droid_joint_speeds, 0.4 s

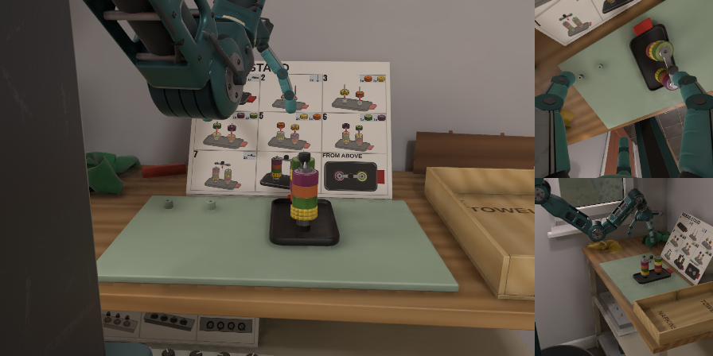R joints 17 43 93 30 -105 147, 585 -97 212, 0 0 -100, -85 -53 0, 148, tips 0 -85 152, 73 42 152, -73 42 152. Torso joints 714. Camera -232 -166 331, 96 3 -28, 3 -100 0

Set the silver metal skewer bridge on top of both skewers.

[-0.13, -0.01, 0.07, -0.04, -0.01, 0.10, 0.00, 0.000, 0.000, 0.000, 0.000, 0.000, 0.000, 0.000, 0.000, 0.000, 0.000]
